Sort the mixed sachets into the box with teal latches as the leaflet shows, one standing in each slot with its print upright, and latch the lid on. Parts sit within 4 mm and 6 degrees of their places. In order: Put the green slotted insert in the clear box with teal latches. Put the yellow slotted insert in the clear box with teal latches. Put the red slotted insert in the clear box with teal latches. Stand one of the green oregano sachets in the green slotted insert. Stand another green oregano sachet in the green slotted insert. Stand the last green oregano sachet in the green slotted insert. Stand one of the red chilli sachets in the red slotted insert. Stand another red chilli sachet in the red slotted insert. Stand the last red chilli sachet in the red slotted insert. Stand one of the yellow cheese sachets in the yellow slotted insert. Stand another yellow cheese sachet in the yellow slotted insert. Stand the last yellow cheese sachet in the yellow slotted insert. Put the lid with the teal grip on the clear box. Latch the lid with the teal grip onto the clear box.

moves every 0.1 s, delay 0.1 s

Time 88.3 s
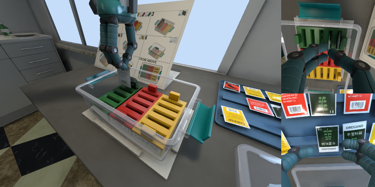C535 R583541281500600500582501443047t500467630i512531630m488531631e625452227 L487522317497600495557506582000t500508644i512493646m488493646e417456303 E515535

R500515501 L502511500499499500500
R500517500 L501513500
R500515500500499500500 L500512500
R500513500 L500512499
R500510500 L500512499
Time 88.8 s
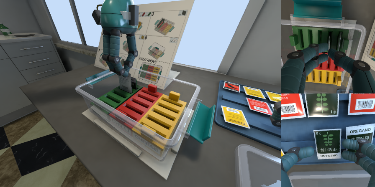C535 R583548281499600500583500444047t500467630i512531630m488531631e625455229 L488527317497600494557507582000t500508644i512493646m488493646e418458303 E515535

R500506500 L500512499
R500503500t500503500i500496500m500496500 L500510499t500495498i500505498m500504498
Rt500504500i500495500m500495500 L500506499t500498499i500502499m500501499
L500502500t500501500i500499500m500499500
Rt500503500i500499501m500499501 Lt500502500i500498500m500498500
